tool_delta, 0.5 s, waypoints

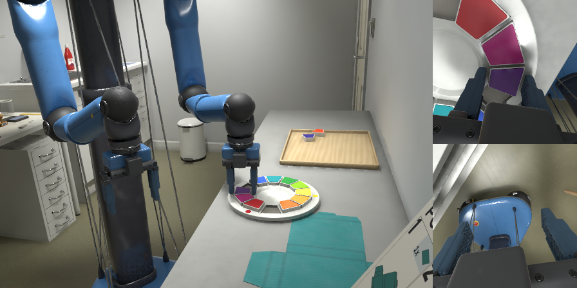R -211 386 767, 0 100 0, -83 0 -55, 94. L 44 445 922, 0 100 0, -98 0 18, 49. Camera 474, -2 32 95, 100 6 0

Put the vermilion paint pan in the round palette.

L500500470
